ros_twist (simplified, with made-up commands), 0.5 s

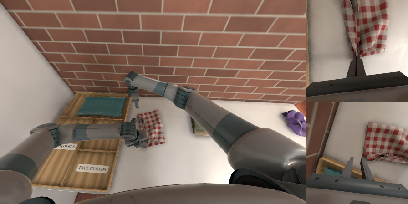R 671 58 890, 0 0 -100, -99 -11 0, 28. L 376 20 831, 2 -24 -97, 11 -96 24, 2. Base. Head -7 51. Camera 133 -7 1576, 63 -7 -78, -11 -99 0

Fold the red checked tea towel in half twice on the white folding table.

right_twist: {linear: {x: -0.007, y: -0.015, z: 0.004}, angular: {x: 0.02, y: 0.00, z: 0.16}}
right_gripper: {position: 0.025}
left_twist: {linear: {x: 0.000, y: 0.002, z: 0.000}, angular: {x: 0.00, y: 0.00, z: 0.00}}
left_gripper: {position: 0.000}
cmd_vel: {linear: {x: 0.000, y: 0.000}, angular: {z: 0.000}}
head: {pan: 0.00, tilt: 0.00}
